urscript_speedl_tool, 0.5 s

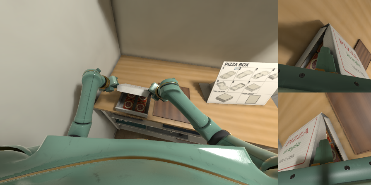R 90 493 316, -17 87 46, 82 38 -43, 0. L -143 493 371, 34 84 42, 89 -43 15, 0. Base. Camera 1513, 0 83 55, 100 0 0

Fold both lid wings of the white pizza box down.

speedl(in_tool([-0.009, 0.000, -0.004, 0.00, 0.00, 0.00]), a=5) # right
rq_move(255) # right
speedl(in_tool([-0.007, -0.003, -0.004, 0.00, 0.00, 0.00]), a=5) # left
rq_move(254) # left
set_base([0.000, 0.000, 0.000])
